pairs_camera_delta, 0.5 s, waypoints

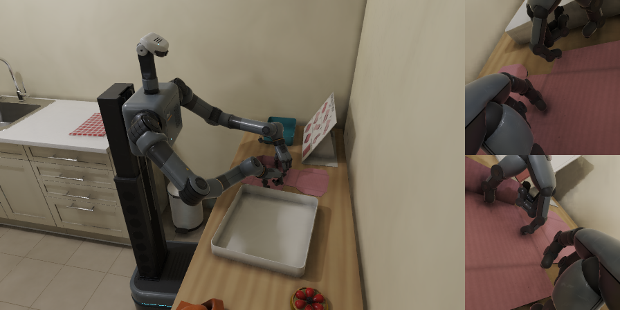R 205 151 1609, 20 79 59, 88 -40 25, 28, tips 17 16 108, 27 76 108, 6 44 75, -13 40 66. L 257 82 1724, 3 85 53, -43 -47 77, 44, tips 17 -5 120, 27 -87 121, 6 -44 75, -13 -40 67. Base. Camera 1851, -3 -85 -53

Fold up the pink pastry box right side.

R: position x=+1 y=+19 z=+8 rotation rx=+0.1 ry=-0.1 rz=+0.2 thumb thumb_x=+0 thumb_y=+0 thumb_z=+0 index index_x=+0 index_y=+0 index_z=+0 middle middle_x=+0 middle_y=+0 middle_z=+0 ring ring_x=+0 ring_y=+0 ring_z=+0 | L: position x=+0 y=+13 z=+9 rotation rx=-0.1 ry=-0.1 rz=+0.2 grip=-2 thumb thumb_x=-2 thumb_y=-2 thumb_z=+0 index index_x=+0 index_y=-1 index_z=+1 middle middle_x=+0 middle_y=+0 middle_z=+1 ring ring_x=+0 ring_y=+0 ring_z=+1 | base forward=+0 left=+0 turn_left=+0.0
